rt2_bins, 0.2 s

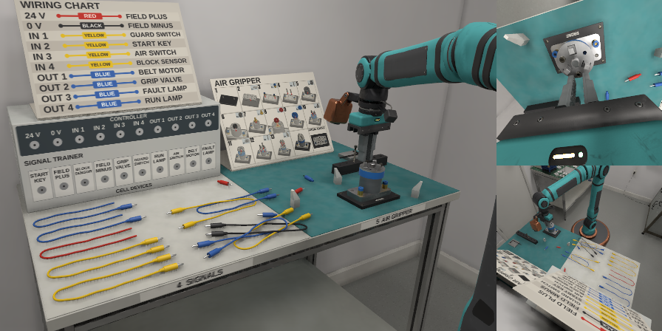R 616 -12 112, 1 0 -100, -35 94 0, 15. Base. Camera -397 497 485, 92 -17 -35, -17 -98 2

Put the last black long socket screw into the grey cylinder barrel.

0 156 119 139 128 128 107 200 128 128 128
